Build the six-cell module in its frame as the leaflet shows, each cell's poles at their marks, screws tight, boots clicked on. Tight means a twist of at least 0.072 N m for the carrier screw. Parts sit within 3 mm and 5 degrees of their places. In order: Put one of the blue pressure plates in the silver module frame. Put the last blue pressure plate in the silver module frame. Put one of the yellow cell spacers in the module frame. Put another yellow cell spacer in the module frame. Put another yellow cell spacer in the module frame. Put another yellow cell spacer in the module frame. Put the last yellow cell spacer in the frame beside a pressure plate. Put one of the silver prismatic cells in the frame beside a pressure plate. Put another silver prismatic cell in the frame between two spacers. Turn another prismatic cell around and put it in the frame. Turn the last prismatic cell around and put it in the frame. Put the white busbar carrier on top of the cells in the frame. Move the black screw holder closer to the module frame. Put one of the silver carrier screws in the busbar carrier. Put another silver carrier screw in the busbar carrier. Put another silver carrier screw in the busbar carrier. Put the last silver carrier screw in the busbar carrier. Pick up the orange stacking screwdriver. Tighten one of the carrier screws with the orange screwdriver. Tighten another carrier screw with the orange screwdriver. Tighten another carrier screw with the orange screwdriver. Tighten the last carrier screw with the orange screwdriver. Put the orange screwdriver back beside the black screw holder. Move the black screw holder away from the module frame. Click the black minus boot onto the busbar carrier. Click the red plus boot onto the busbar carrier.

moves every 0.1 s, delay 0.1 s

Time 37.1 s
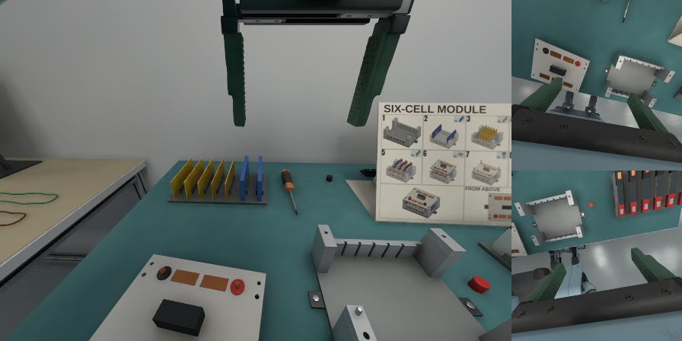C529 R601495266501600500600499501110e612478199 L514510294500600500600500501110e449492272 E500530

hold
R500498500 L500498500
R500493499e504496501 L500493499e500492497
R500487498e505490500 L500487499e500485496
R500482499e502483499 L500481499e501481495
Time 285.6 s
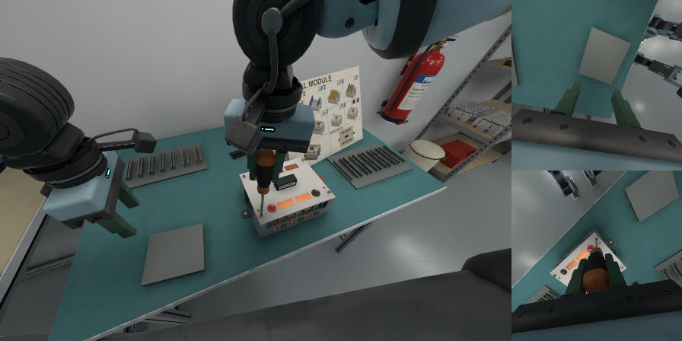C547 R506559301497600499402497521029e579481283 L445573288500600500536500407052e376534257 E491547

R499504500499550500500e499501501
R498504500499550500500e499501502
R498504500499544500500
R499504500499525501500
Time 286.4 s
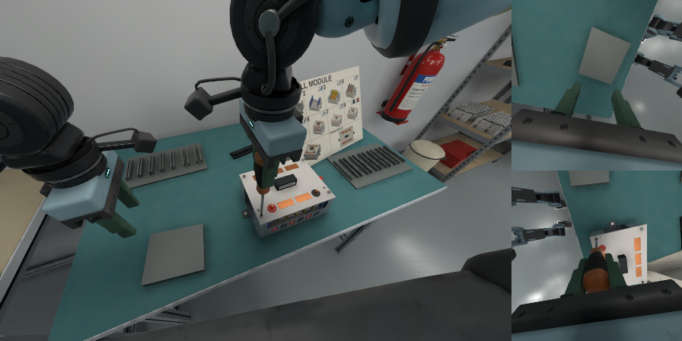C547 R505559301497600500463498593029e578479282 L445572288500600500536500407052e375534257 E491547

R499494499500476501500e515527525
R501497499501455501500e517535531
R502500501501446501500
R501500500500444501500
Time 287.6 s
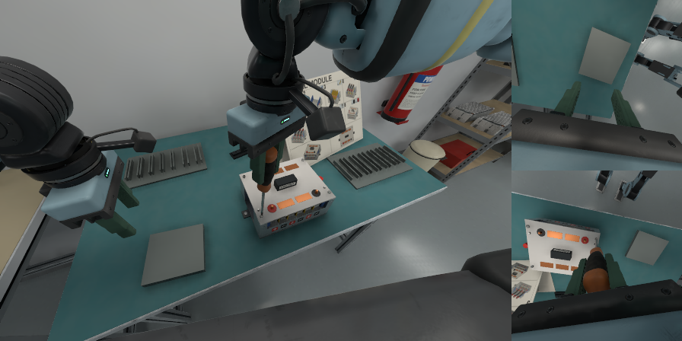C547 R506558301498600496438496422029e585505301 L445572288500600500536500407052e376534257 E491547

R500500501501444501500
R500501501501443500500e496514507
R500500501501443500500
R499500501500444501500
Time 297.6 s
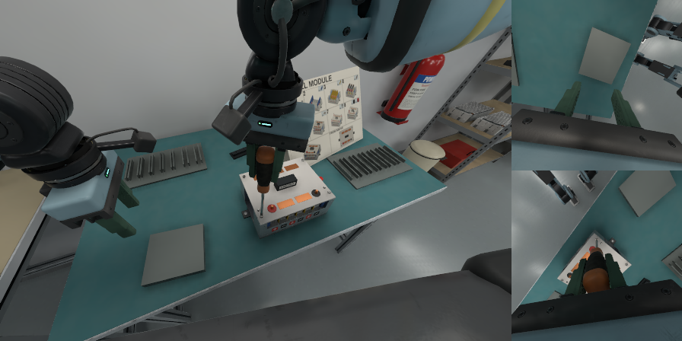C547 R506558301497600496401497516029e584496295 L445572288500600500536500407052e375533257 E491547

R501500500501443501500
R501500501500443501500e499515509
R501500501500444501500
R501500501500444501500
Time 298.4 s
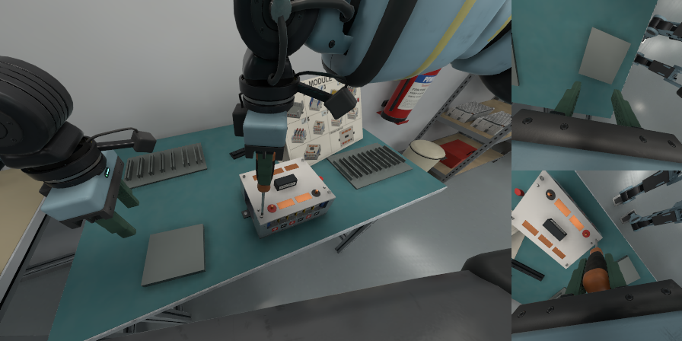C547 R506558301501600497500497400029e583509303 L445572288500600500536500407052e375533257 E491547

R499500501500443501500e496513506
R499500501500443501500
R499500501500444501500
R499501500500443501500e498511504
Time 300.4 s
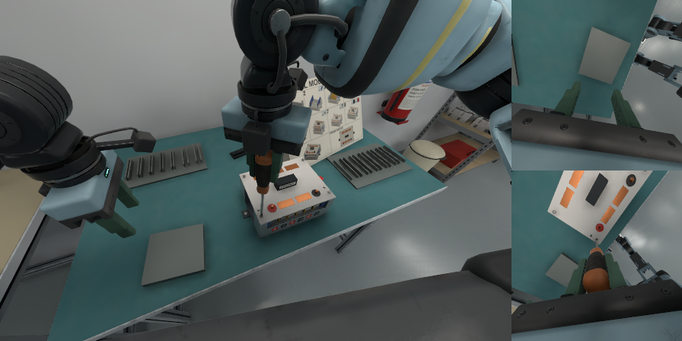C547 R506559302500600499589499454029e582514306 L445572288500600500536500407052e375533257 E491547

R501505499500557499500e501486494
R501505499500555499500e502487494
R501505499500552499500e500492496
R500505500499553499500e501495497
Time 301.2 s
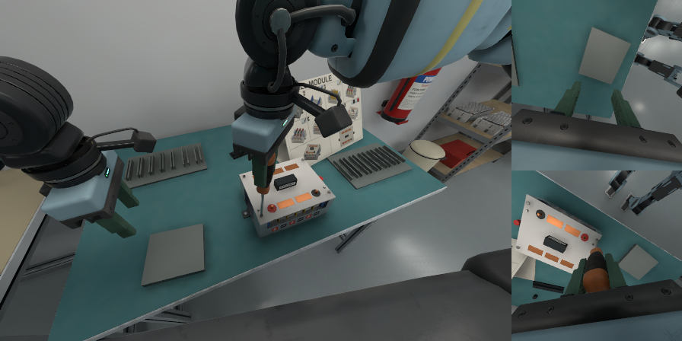C547 R506560301499600497446497416029e584504301 L445572288500600500536500407052e375533257 E491547

R499505500499557499500e499483490
R499505500499557499500
R498505499500558499500
R498505500500558499500
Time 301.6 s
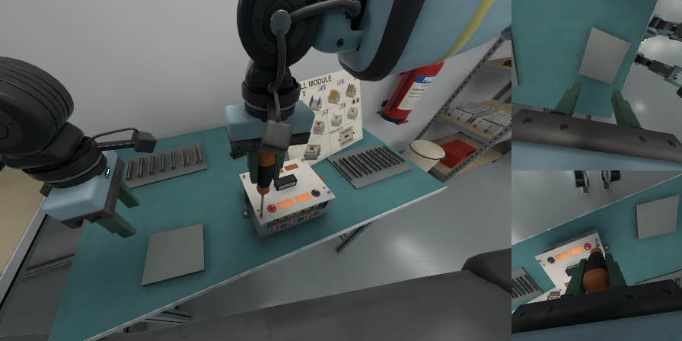C547 R506560301497600496401497487029e584497296 L445572288500600500536500407052e375533257 E491547

R498505501499558499500e494481487
R498505501499558499500e493480485
R499504500500557499500e492481484
R499501500500540500500e495488489
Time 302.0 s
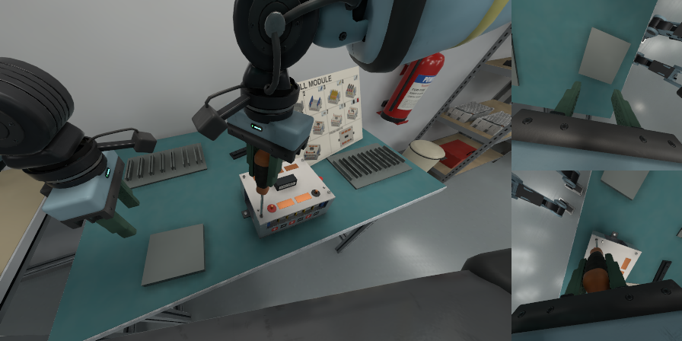C547 R505560301497600498434499575029e581486288 L445572288500600500536500407052e375533257 E491547

R500496500500516500500e501497498
R500494500500487500500e506511510
R500496500500461501500e508520516
R501500500500447501500e507522516
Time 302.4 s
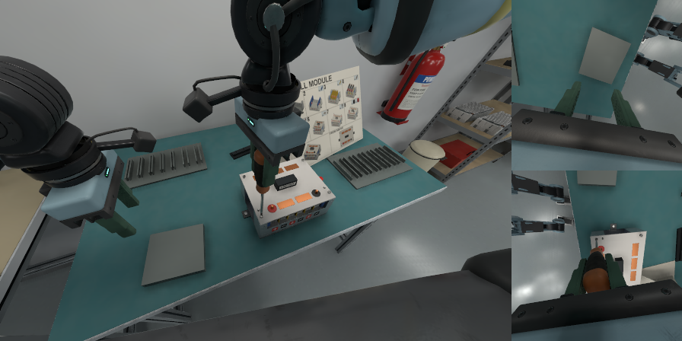C547 R505558301497600499446499584029e582487289 L445572288500600500536500407052e376533257 E491547

R501499500500444501500
R501499500500444501500
R501500500500443501500e502517512
R502501500500443501500
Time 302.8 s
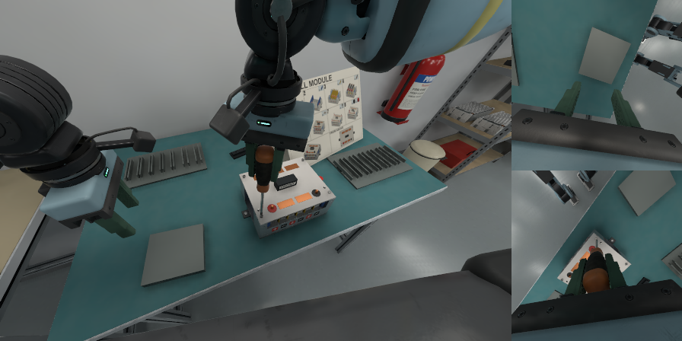C547 R505558301497600497401497516029e584497296 L445572288500600500536500407052e375533257 E491547

R502501500500444501500
R501501501501443501500e499516509
R500500501501443501500
R500500500500443501500
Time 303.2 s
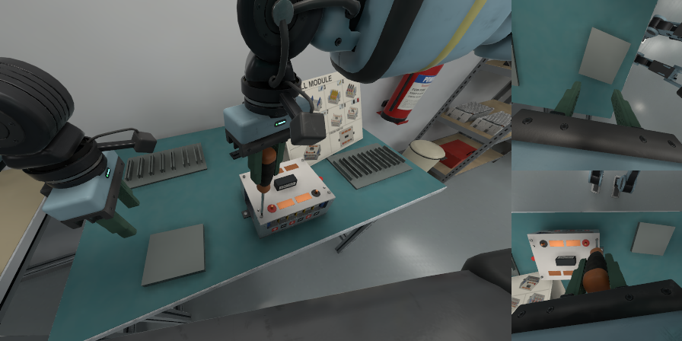C547 R506558301499600496424496435029e584504301 L445573288500600500536500407052e375533257 E491547

R501500501500444501500e497514507
R501500501500444501500
R500500501500443501500
R499500501500443501500e495512506
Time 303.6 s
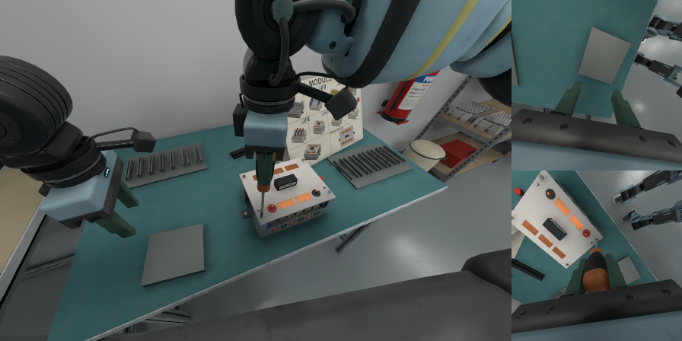C547 R506558301500600497511497401029e583513305 L445572288500600500536500407052e375533257 E491547

R499500501501443501500
R500500501501443501500
R500501501500443500500e496513505
R499500501500444500500
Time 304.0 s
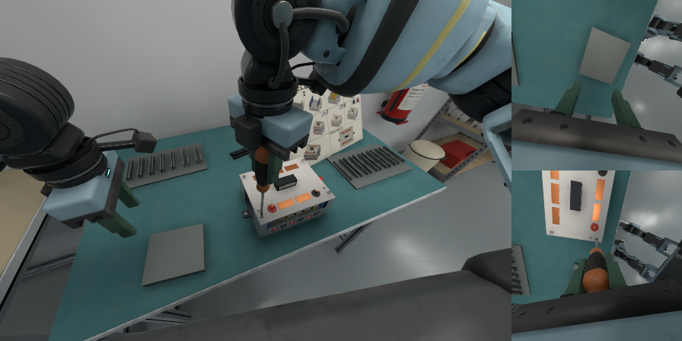C547 R506559302501600499576499435029e582517307 L445573288500600500536500407052e375533257 E491547

R498500500500444501500
R498500499500443501500e498512504
R499500500500444501500
R500500500500461500500
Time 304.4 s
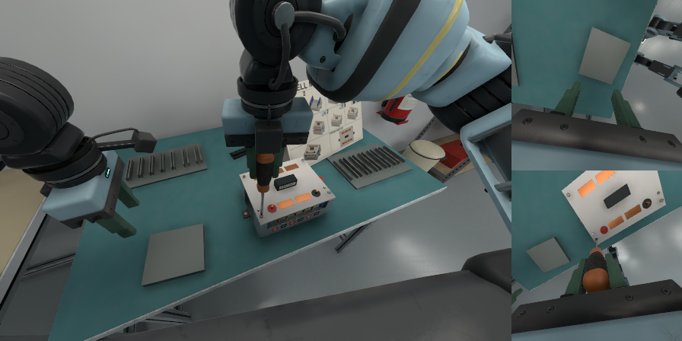C547 R505558302500600500599500516029e580523309 L445573288500600500536500407052e375533257 E491547

R500500500500483500500
hold
hold
R500506499e501497499
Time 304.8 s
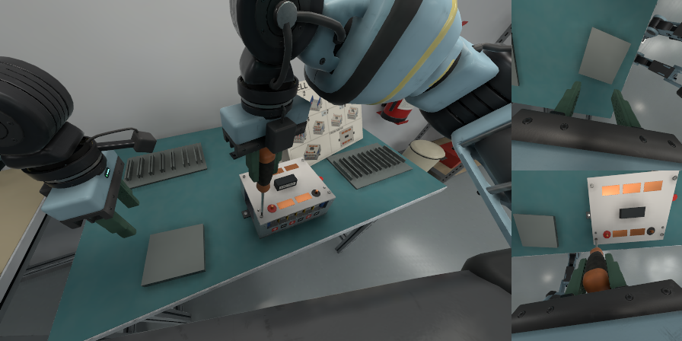C547 R505558302499600501587501550029e579525309 L445572288500600500536500407052e375533257 E491547

R500510499500504500500e505491498
R501506500500524500500e504485495
R501505500500546499500e504487496
R501505500500555499500e502488496
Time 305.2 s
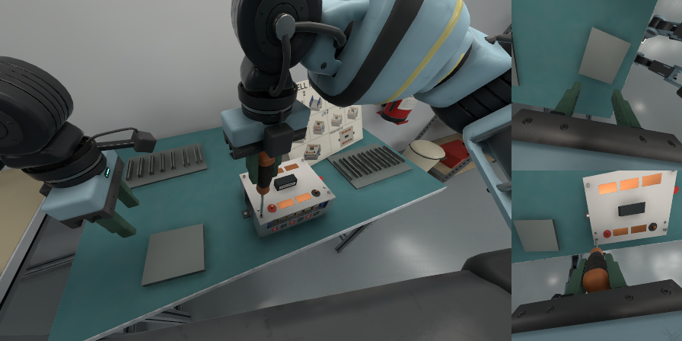C547 R505560302499600501593501536029e581521308 L445572288500600500536500407052e375533257 E491547

R501505500499557499500e502489496
R501505500499557499500e502490496
R501505500500558499500e503490496
R501505499500558499500e503488495
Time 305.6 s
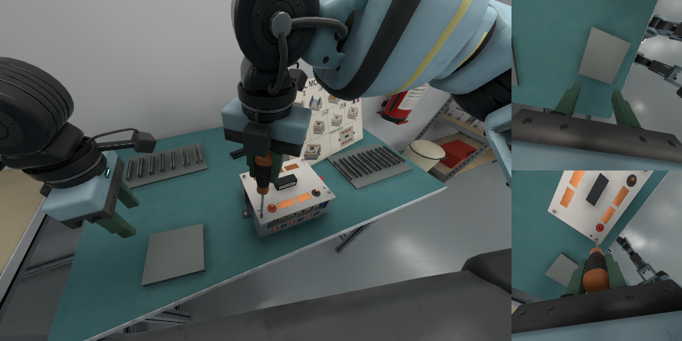C547 R506560302500600500589499454029e582515306 L445572288500600500536500407052e375533257 E491547

R501505499500558499500e504489495
R501505499500558499500e502487494
R500505499500557499500e501489495
R500505499500554499500e502494497
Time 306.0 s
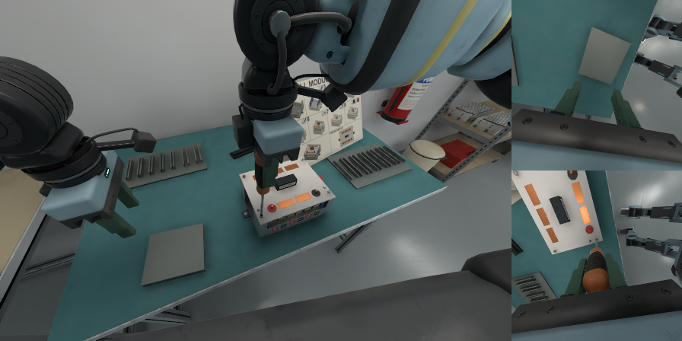C547 R506560301500600498522498402029e583509303 L445572288500600500536500407052e375533257 E491547

R500505500500551499500
R500505500500552499500
R500505500500556499500
R499505500500557499500e501484491
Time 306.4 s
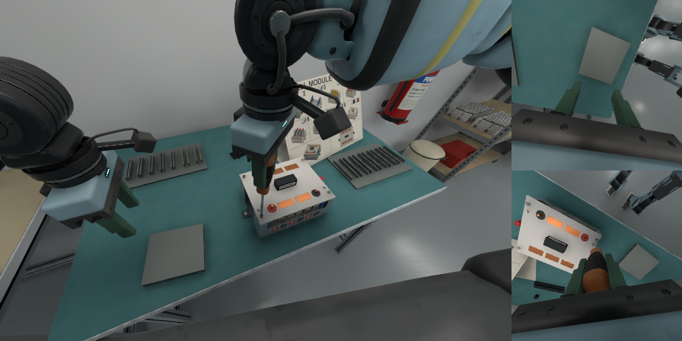C547 R506560301500600497446497416029e583505301 L445572288500600500536500407052e375533257 E491547

R499505500500557499500
R499505500500558499500
R499505500500558499500
R499505500500558499500e496481488
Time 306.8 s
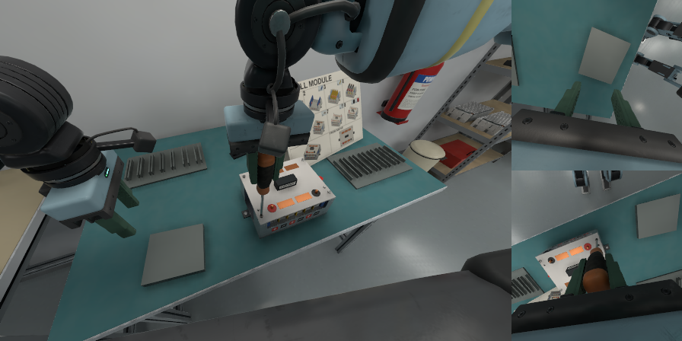C547 R506560301498600497401497487029e584498297 L445572288500600500536500407052e375533257 E491547

R499505500500557499500
R499505501500557499500
R499504501500557499500
R499501501500540499500e493484487
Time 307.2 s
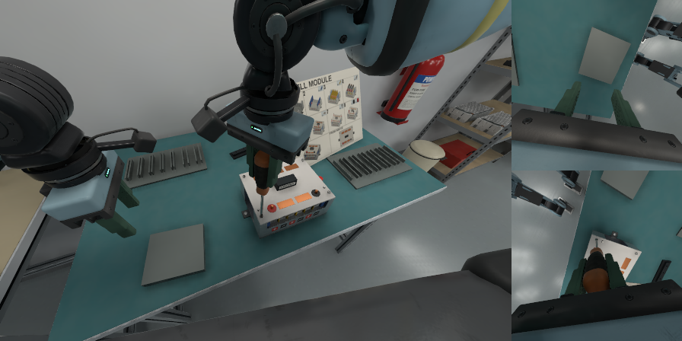C546 R505560301497600499426499567029e582490292 L445572288500600500536500407052e375533257 E491547

R500496500500516500500e495487489
R500494499500487500500e501498498
R501496499500460500500e505511509
R501499500500447500500e506518515
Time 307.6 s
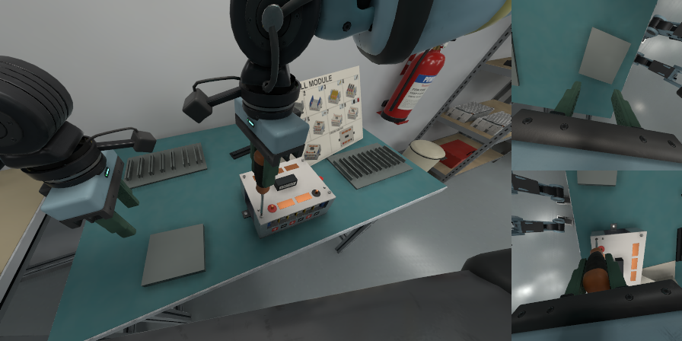C547 R505559301497600499445499584029e581486288 L445572288500600500536500407052e376533257 E491547

R501500501500444501500
R501500500500443501500
R501500499500444501500e503518512
R501500500500444501500
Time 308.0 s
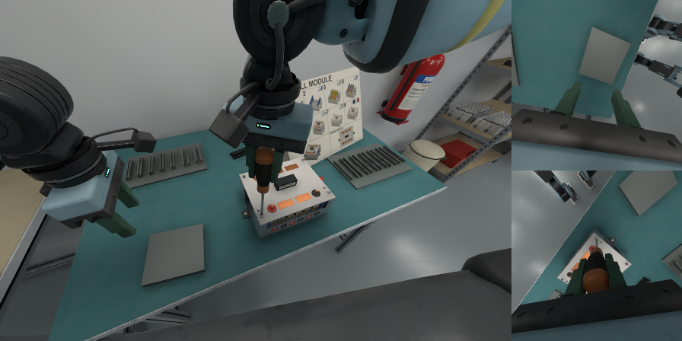C547 R506558301498600498401498516029e583495295 L445572288500600500536500407052e375533257 E491547

R501500501500444500500
R501500501500443500500e500514509
R501501500500443501500
R501501500500444501500
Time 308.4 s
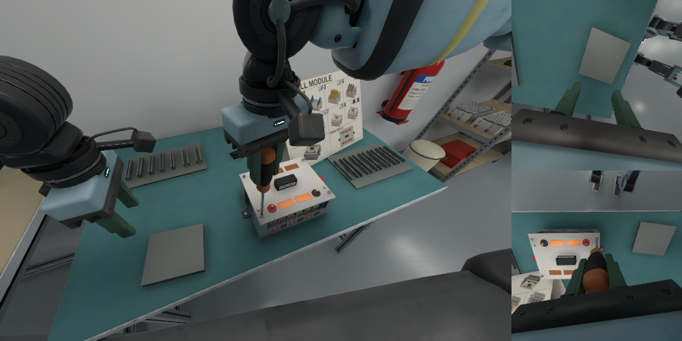C547 R506558301499600497424498435029e583502299 L445572288500600500536500407052e375533257 E491547

R501500501500444501500
R500500502500443501500e499514507
R500500501500443500500
R499500500500443500500
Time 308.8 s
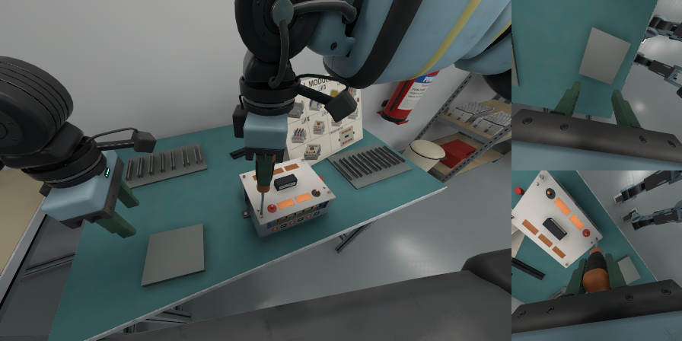C547 R506558301500600498500498400029e583509303 L445572288500600500536500407052e375533257 E491547

R499500501500443501500e497513506
R500500501500444501500
R500500501500443501500
R499501501500443500500e497513505
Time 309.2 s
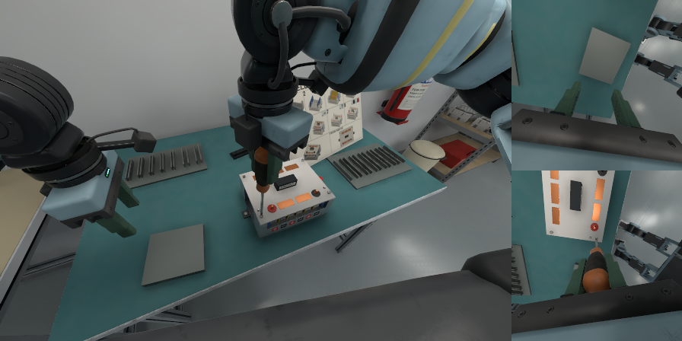C547 R506558302500600499576499435029e582515306 L445573288500600500536500407052e375533257 E491547

R498500500500444500500
R498500500500443501500e498512504
R499500500500444501500
R500500500500461500500
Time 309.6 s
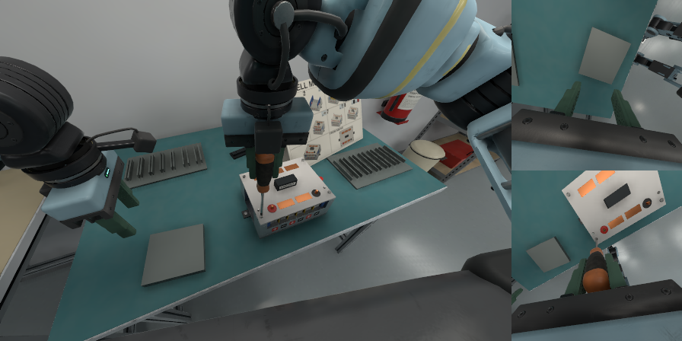C547 R505558302499600500596501526029e580522308 L445572288500600500536500407052e376533257 E491547

R500500500500483500500
hold
hold
R500505499e502496499
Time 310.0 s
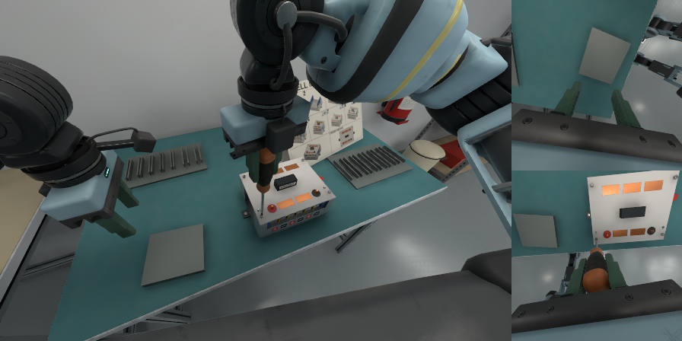C547 R505558302499600500587501550029e580523309 L445572288500600500536500407052e375533257 E491547

R500510499500504500500e504493497
R500507500500524500500e503485495
R501505500500546499500e503485495
R501505500500555499500e501488496
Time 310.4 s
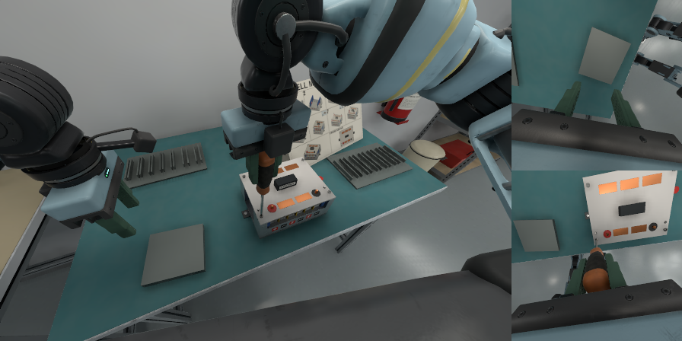C547 R505560302499600501596501527029e582518307 L445572288500600500536500407052e375533257 E491547

R501505500499557499500e501489496
R501505500499558499500e502490496
R501505500500558500500e503489495
R501505499500557500500e503487494
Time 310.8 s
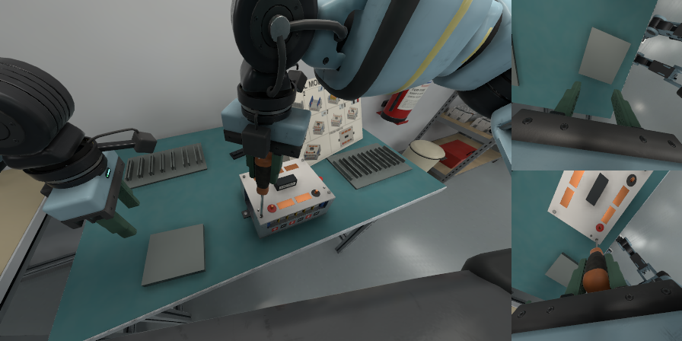C547 R506560302500600500589500454029e582514305 L445573288500600500536500407052e375533257 E491547

R501505499500557499500
R500505499500555499500
R500505499500552499500e501496498
R500505499500552500500e502495497
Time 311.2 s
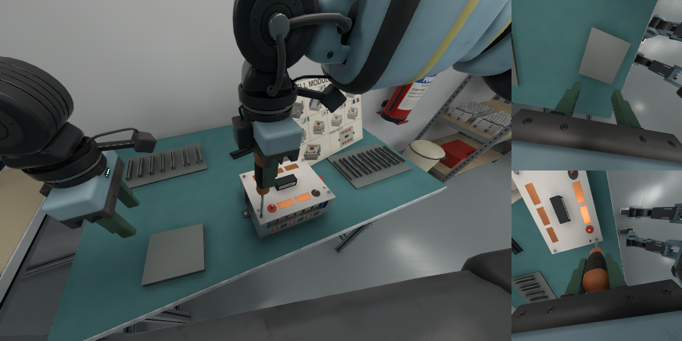C547 R506560301501600499524499403029e583508303 L445572288500600500536500407052e375533257 E491547

R500505500500556500500e502489494
R500505500500557500500e501487493
R499505500500557499500e500487493
R499505500500557499500e499486492
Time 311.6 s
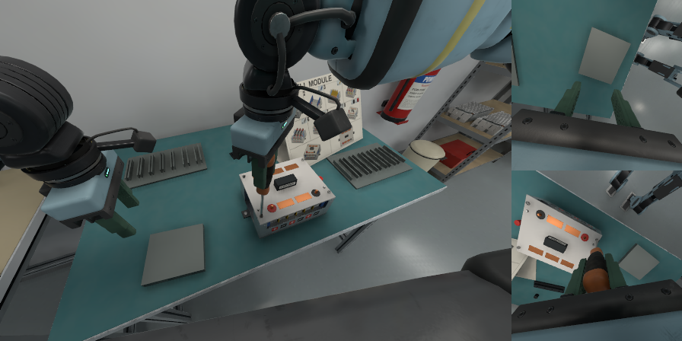C547 R506560301499600498446498416029e583503300 L445572288500600500536500407052e375533257 E491547

R499505500500558499500e499483490
R499505500500558499500e498483489
R499505500500557499500e496483489
R499505500500557499500e495482488
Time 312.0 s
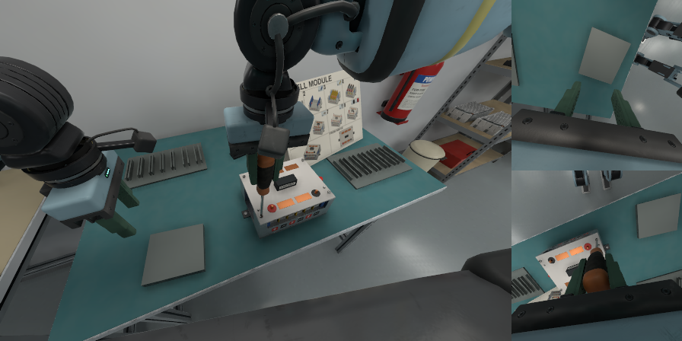C546 R506560301498600498401498487029e583496296 L445572288500600500536500407052e375533257 E491547

R499505500500558499500e494481487
R499505501500558499500e493482486
R499504501500557499500e491482485
R499501501500540500500e495488490
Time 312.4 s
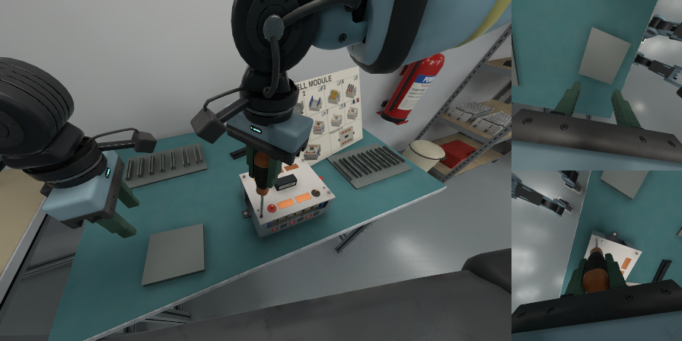C546 R505560301497600499426499567029e581488290 L445573288500600500536500407052e375533257 E491547

R500496500500516500500
R500494500500487500500e506511509
R501496499500460500500
R501499500500447500500
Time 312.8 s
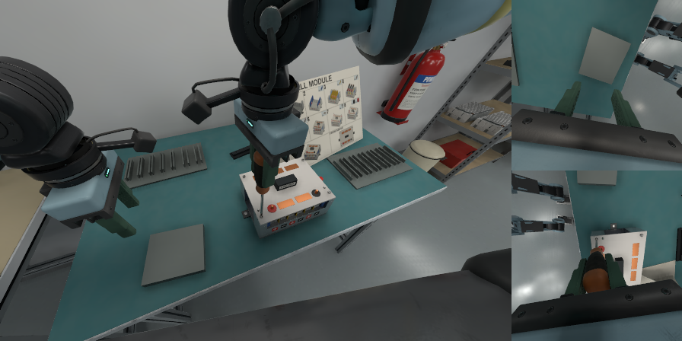C547 R505559301498600500446499584029e581486289 L445572288500600500536500407052e376533257 E491547

R501499500500444501500
R501500499500443501500
R501501499500443500500e502516511
R501501500500443500500
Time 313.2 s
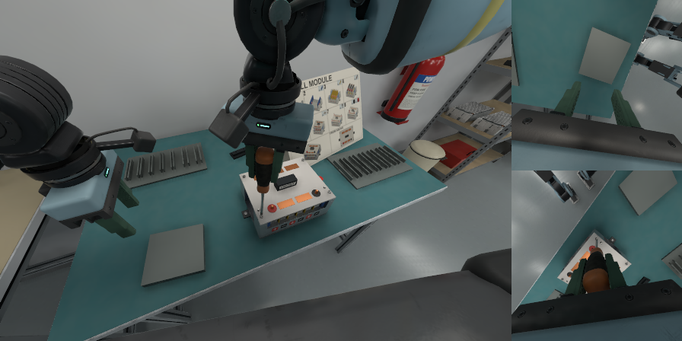C547 R506558300498600498400498505029e583498297 L445572288500600500536500407052e375533257 E491547

R501500501500443500500
R501500501500444501500e501516509
R501500501500444501500
R501500501500444500500
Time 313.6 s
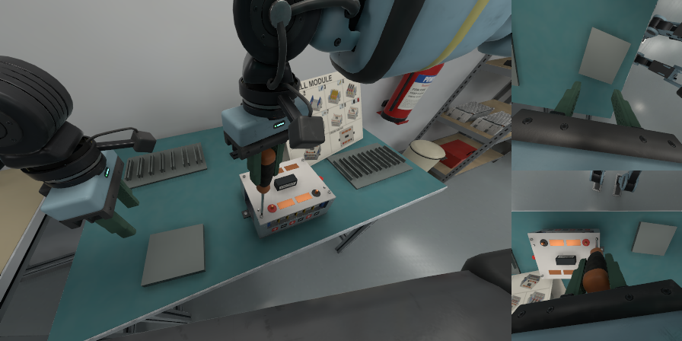C547 R506558301499600498424498435029e584503300 L445572288500600500536500407052e375533257 E491547

R501500501500443500500e498515508
R500500501500443501500
R500500501500444501500e498513506
R500501501500443500500
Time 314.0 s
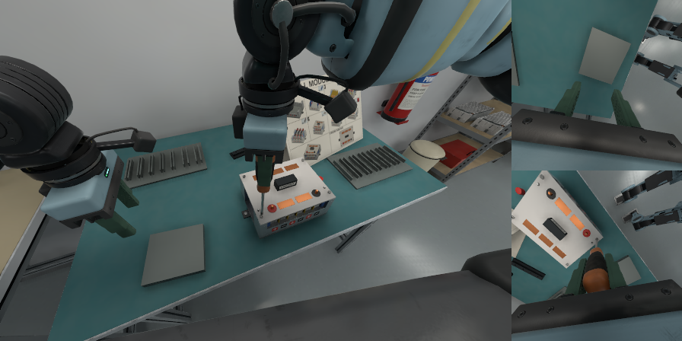C547 R506558301500600498500498400029e583510304 L445572288500600500536500407052e375533257 E491547

R499500501500443500500
R499500501500443501500e496512505
R499500501500443501500
R499500500500444500500
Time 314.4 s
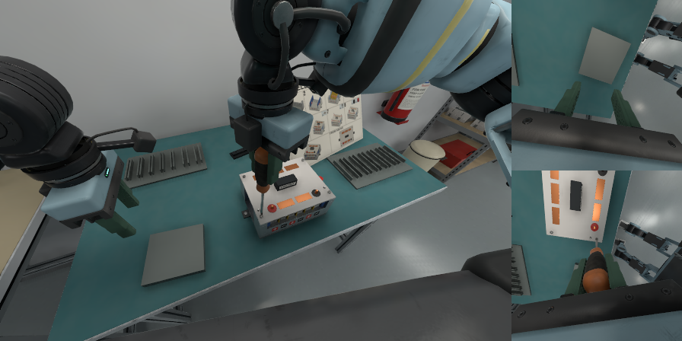C547 R506559302500600499576499435029e582516306 L445572288500600500536500407052e376533257 E491547

R499501500500444500500e495511504
R499500500500443500500
R499500500500444500500
R499500500500460500500
